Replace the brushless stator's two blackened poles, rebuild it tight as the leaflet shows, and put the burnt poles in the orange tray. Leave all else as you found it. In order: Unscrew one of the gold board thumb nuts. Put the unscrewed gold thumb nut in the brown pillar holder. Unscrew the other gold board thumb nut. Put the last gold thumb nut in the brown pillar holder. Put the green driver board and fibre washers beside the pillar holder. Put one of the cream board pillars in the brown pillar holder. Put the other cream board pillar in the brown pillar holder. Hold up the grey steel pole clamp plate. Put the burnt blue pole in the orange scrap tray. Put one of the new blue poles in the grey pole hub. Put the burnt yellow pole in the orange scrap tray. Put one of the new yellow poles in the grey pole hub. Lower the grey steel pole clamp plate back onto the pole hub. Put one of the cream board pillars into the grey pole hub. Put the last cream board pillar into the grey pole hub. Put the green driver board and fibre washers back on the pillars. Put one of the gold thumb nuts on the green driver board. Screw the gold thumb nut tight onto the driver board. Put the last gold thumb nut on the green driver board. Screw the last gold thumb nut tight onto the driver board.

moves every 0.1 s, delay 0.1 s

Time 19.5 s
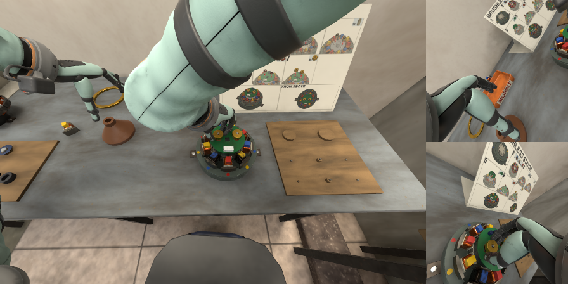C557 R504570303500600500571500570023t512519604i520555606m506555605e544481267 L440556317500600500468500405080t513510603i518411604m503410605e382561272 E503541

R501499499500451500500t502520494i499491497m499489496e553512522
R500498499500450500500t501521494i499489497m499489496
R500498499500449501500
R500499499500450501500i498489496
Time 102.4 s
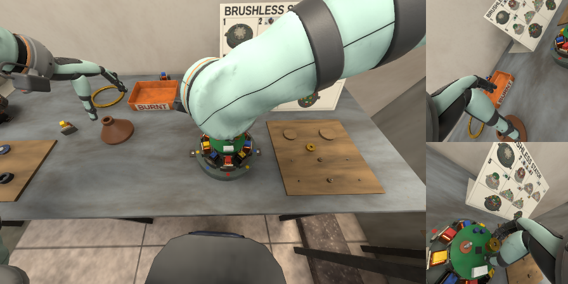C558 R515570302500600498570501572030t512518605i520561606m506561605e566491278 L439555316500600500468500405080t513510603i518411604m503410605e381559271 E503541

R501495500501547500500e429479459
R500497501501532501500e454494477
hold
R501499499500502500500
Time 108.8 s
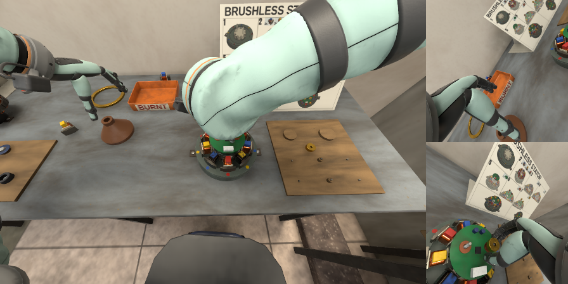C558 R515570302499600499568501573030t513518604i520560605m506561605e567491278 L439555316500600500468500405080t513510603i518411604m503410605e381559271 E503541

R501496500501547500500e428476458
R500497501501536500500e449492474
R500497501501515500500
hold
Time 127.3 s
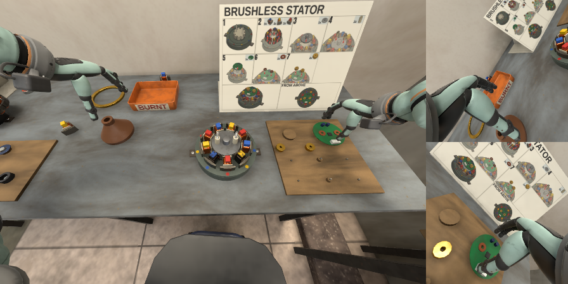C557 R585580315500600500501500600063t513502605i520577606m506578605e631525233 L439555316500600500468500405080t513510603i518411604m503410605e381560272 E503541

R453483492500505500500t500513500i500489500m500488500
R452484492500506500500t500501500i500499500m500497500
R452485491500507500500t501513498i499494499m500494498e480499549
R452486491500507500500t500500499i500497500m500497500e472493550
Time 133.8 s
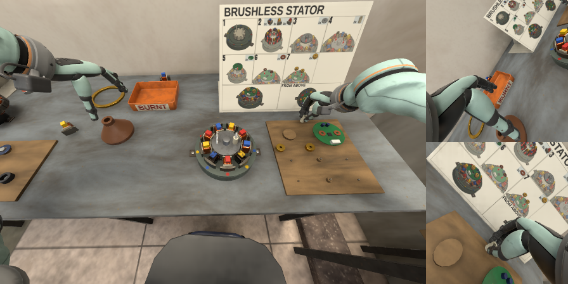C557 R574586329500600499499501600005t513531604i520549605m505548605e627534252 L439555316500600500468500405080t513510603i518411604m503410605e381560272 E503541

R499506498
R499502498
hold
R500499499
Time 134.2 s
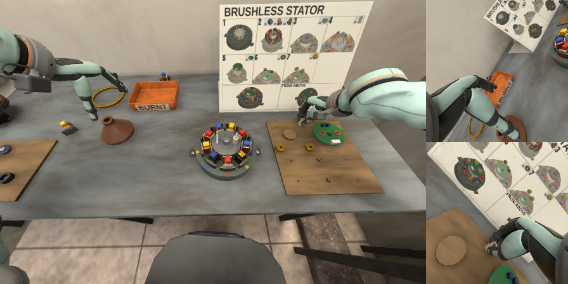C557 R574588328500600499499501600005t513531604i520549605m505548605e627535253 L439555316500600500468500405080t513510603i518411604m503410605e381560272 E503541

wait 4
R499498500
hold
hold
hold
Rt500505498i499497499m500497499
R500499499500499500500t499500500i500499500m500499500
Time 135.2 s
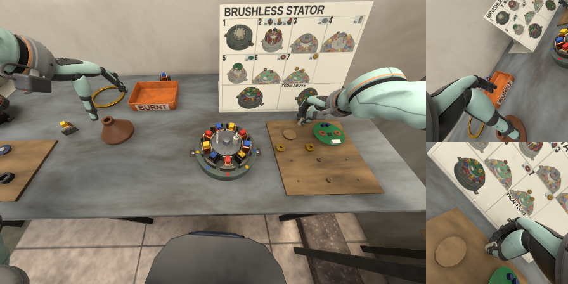C557 R574588329500600499499501600005t513531604i520549605m505548605e627535253 L439555316500600500468500405080t513510603i518411604m503410605e381560272 E503541

Rt500499500i500501500m500501500
R500498499t500499500i500502500m500502500
Rt500498500i500503500m500503500
R500497499t500497500i500503500m500503500
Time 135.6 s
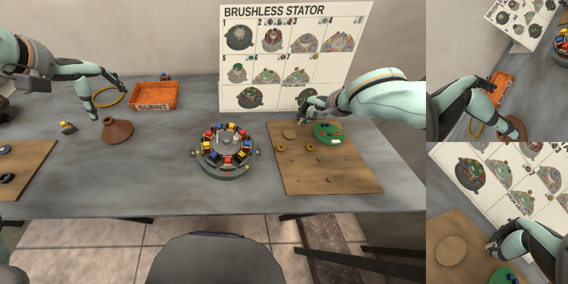C557 R574588329500600499498501600008t513529605i520550605m504550605e627535253 L439555316500600500468500405080t513510603i518411604m503410605e381560272 E503541

R500495498t500491500i500508500m500509500
R500493498500501500500t500491500i500508500m500509500
R500488499m501507500
R498483499
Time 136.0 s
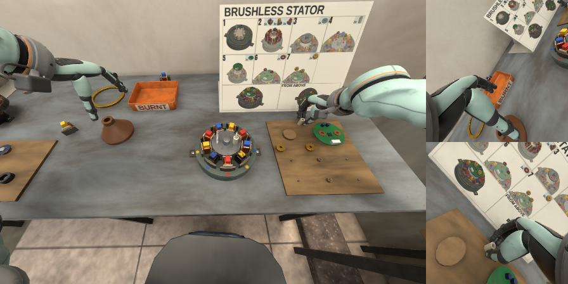C557 R574587328500600499499501600021t513523605i520556605m504557605e627534253 L439555316500600500468500405080t513510603i518411604m503410605e381560272 E503541

R491480495500501500500
R482478491501503500500
R471477487501506500500
R461477482500507500500
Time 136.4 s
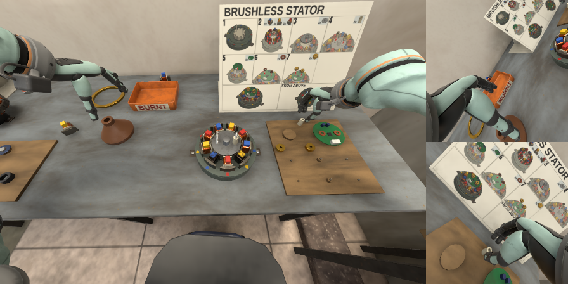C557 R570579327500600500501500600028t512519605i520559605m505559605e626531254 L439555316500600500468500405080t513510603i518411604m503410605e381560272 E503541

R456479480499508500500
R456481480499509500500
R455483479500509500500
R454484479500510500500
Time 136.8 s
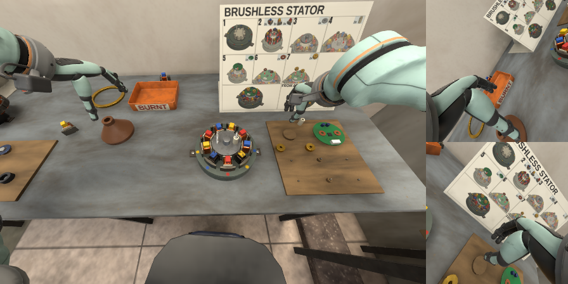C557 R549569318500600500515500599028t512519605i520560605m505560605e614524270 L439555316500600500468500405080t513510603i518411604m503410605e381560272 E503541

R454486479500510500500
R454487478500509501500
R455489478500508501500
R458493480499507500500
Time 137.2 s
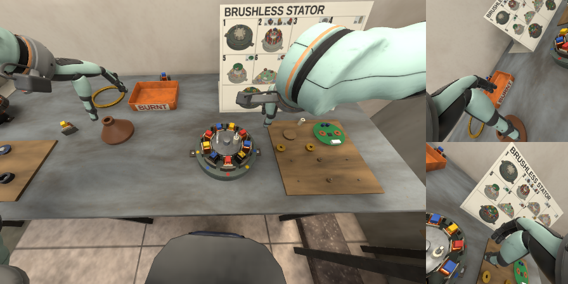C557 R529564309500600500529499596028t512519605i520560605m505560605e593510281 L439555316500600500468500405080t513510603i518411604m503410605e381560271 E503541

R466499484499506500500
R477506488500504501500
R489514493
R498520498
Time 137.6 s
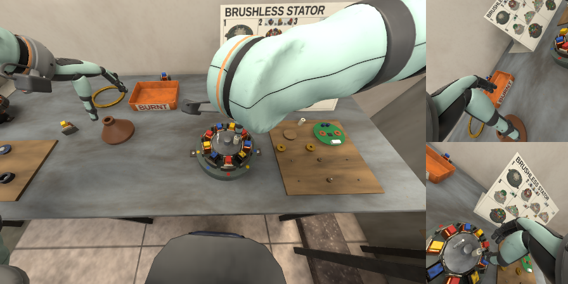C557 R515566303501600500537500593028t512519605i520560605m505560605e579505285 L440555316500600500468500405080t513510603i518411604m503410605e382560272 E503541

R501519499
R501515499
R501510499
R501506498
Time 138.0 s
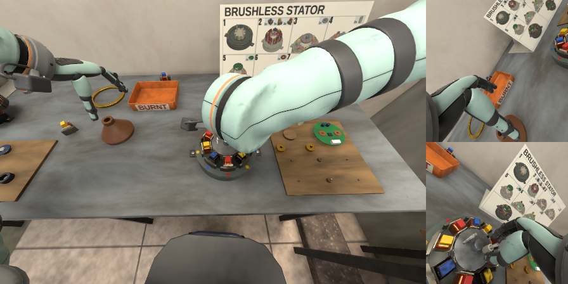C557 R515574303500600500537500593028t512519605i520560605m505560605e578510287 L439555316500600500468500405080t513510603i518411604m503410605e381560271 E503541

R501502499
R501500499
hold
hold
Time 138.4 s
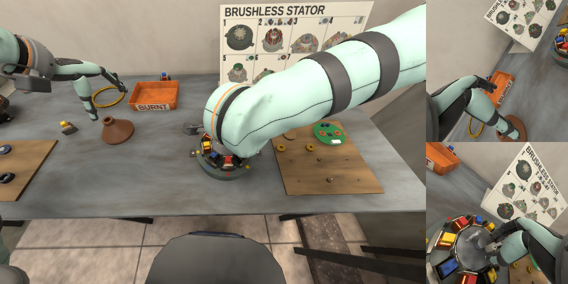C557 R515575303500600500536500593028t512519605i520560605m505560605e578510288 L439555316500600500468500405080t513510603i518411604m503410605e382560272 E503541

hold
hold
hold
R502498499
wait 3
Rt500507500i500495500m500495500
hold
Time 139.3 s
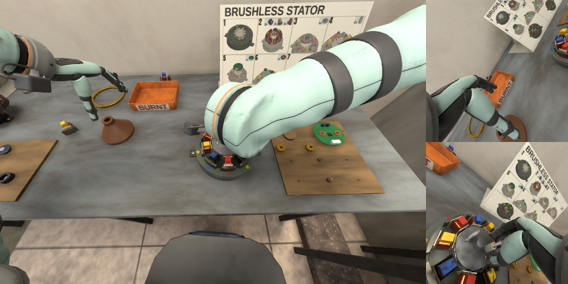C557 R515575303500600500536500593028t512519605i520560605m505560605e578510288 L439555316500600500468500405080t513510603i518411604m503410605e382560272 E503541

Ri500494500m500495500
Rt500505500i500494500m500495500
Rt500505500i500494500m500495500
Rt500505500i500494500m500495500
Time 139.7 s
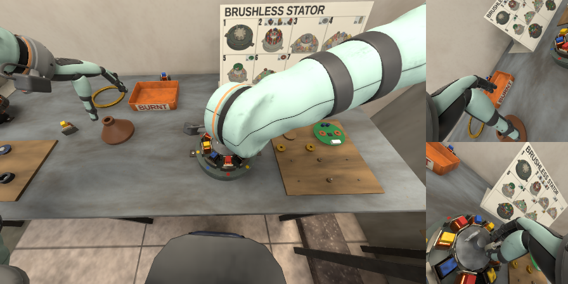C557 R515575303500600500536500593014t513527605i520552606m505553605e578510288 L439555316500600500468500405080t513510603i518411604m503410605e382560272 E503541

Rt500505500i500494500m500494500
Rt500502500i500494500m500494500
Rt500504499i499498499m500499499
Rt501509497i499497498m500498498
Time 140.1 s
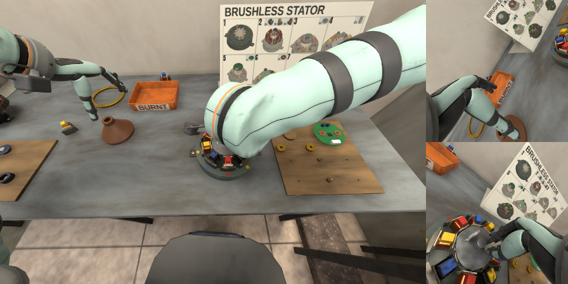C557 R515575303500600500536500593007t512529605i521547606m506548606e578510288 L439555316500600500468500405080t513510603i518411604m503410605e382560272 E503541

Rt502514495i498496497m499496497
Rt502514495i499494498
Rm499494497
R501496499i499493498
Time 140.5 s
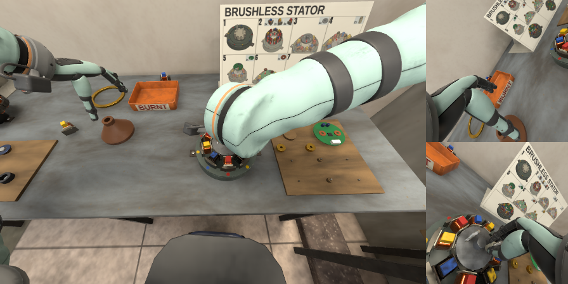C557 R515575303500600500536500593005t513531604i520548606m505549605e578510288 L440555316500600500468500405080t513510603i518411604m503410605e382560272 E503541

R501491499
R501485499t501512496i498493497
R501479499e505492495
R501476499e504491494
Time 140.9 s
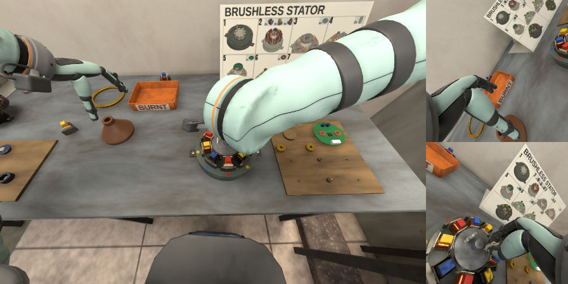C557 R515572303500600500536500593004t513531604i521548606m505549605e578508286 L440555316500600500468500405080t513510603i518411604m503410605e382560272 E503541

R501475499e502490493
R504479501500499500500e507494494
R511485506500498500500e516503496
R520494513500496500500
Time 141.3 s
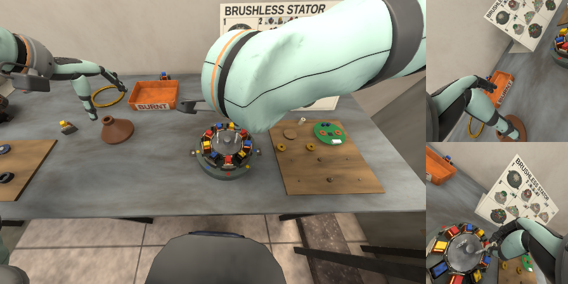C558 R516561303500600500535500594004t512531604i520548605m505549605e583504283 L440555316500600500468500405080t513510603i518411604m503410605e382559271 E503541

R528505519500493500500
R533512523500491500500
R535515524500489500500
R535518523501489500500
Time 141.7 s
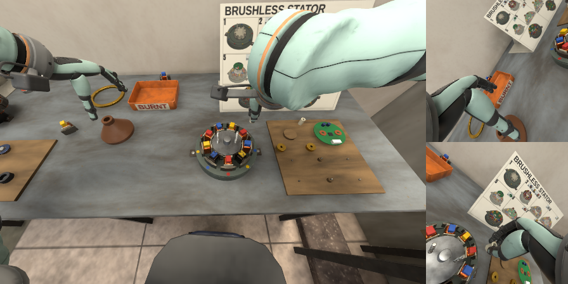C558 R527563311500600499526501596004t512531604i520548605m505549605e595513281 L440555316500600500468500405080t513510603i518411604m503410605e381559271 E503541

R534521522501489500500
R532522522501489500500
R531524521501489500500
R526524517501491500500
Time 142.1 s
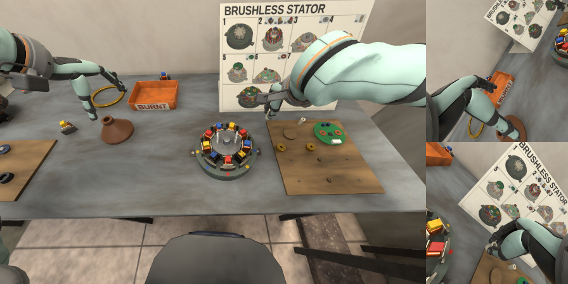C558 R543574323500600499507501600004t512531604i520547605m504549605e613532272 L439555316500600500468500405080t513510603i518411604m503410605e381559271 E503541

R518522512501494500500
R510519507500497500500
R503516501
R500512499
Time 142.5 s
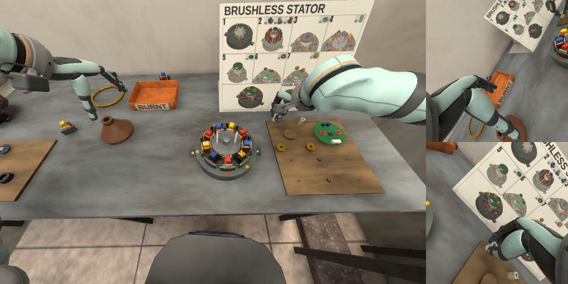C558 R550583328500600499499501600004t512531604i520547605m504549605e617537269 L439555316500600500468500405080t513510603i518411604m503410605e381559271 E503541

R500508499501500500500
R500505499
hold
hold
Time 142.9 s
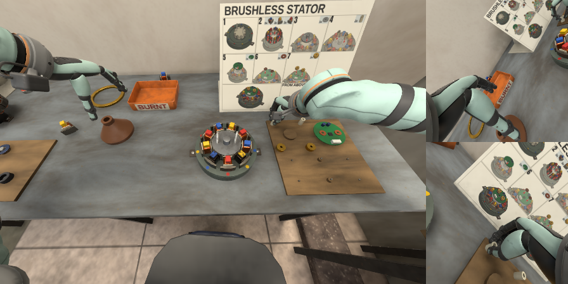C558 R550588328500600500499500600004t512531604i520547605m504549605e617540269 L439555316500600500468500405080t513510603i518411604m503410605e381559271 E503541

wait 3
R500498499
hold
hold
R500498499500499500500t501509497i499495498m500496499
Rt500503499i500498499m500499499
R500499499t500499500i500501500m500501500
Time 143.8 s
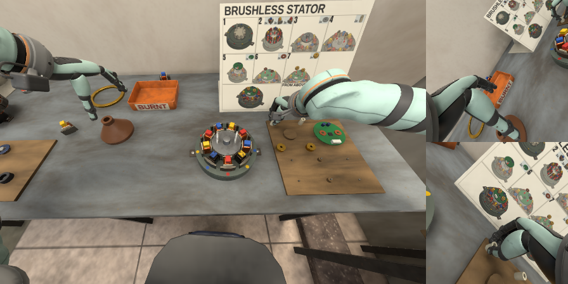C558 R550588328500600500499500600004t512531604i520548605m504549605e617540269 L439555316500600500468500405080t513510603i518411604m503410605e381559271 E503541

Rt500499500i500501500m500501500
R500498499t500498500i499502500m500502500
R500495499t500498500i500503500m500503500
R500488499t500493500i500506500m500506500
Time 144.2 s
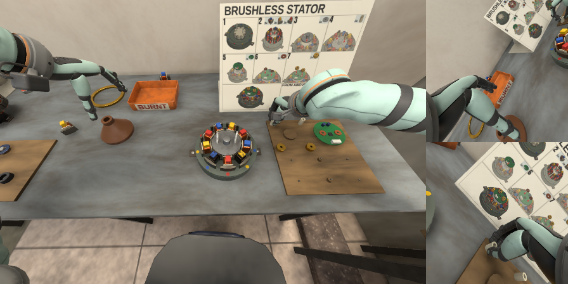C558 R550587328500600500499500600009t512529605i520550605m504551605e617540269 L439555316500600500468500405080t513510603i518411604m503410605e381559271 E503541

R499481498500501500500t501489500i500511500m500512500
R493476494t501489500i500510500m501509500
R486473490500502500500
R476473484500503500500
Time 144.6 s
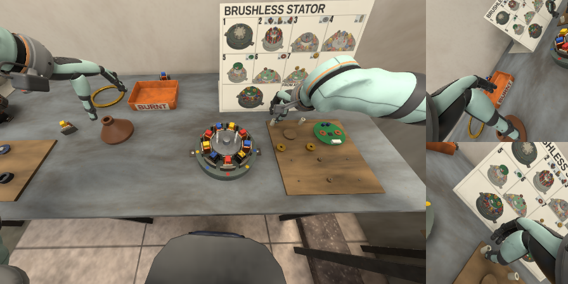C558 R548579327500600500500500600029t513519605i520560605m505561605e615534271 L439555316500600500468500405080t513510603i518411604m503410605e381559271 E503541

R468474479500504500500t500499500
R464476477500505500500
R463479476500505500500
R462482474500505500500
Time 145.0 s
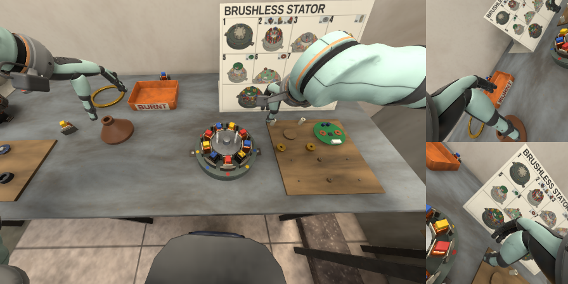C558 R536570319500600500506500600032t513517605i520561605m505562605e607527277 L439555316500600500468500405080t513510603i518411604m503410605e381559271 E503541

R462484474499505500500
R462487475499505500500
R464491476500504500500
R471498480500503500500
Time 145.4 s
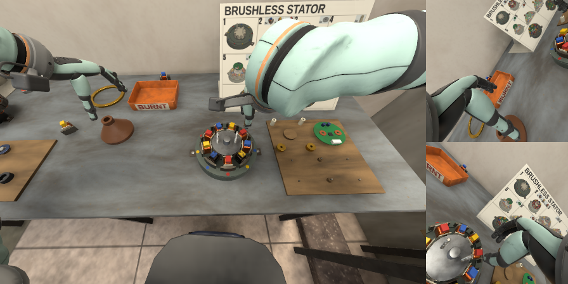C558 R517563307500600500514500599032t513517605i520561605m505562605e585510285 L439555316500600500468500405080t513510603i518411604m503410605e381559271 E503541

R481505486
R491513493e488511509
R498519497
R501520499500500501500
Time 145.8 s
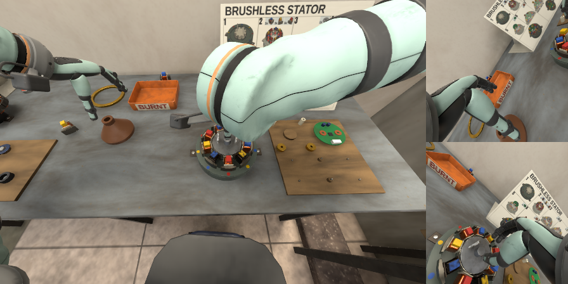C558 R509566303501600500516500599032t513517605i520561605m505562605e579510287 L440555316500600500468500405080t513510603i518411604m503410605e382559272 E503541

R501516499
R501512499
R501509498
R501507498
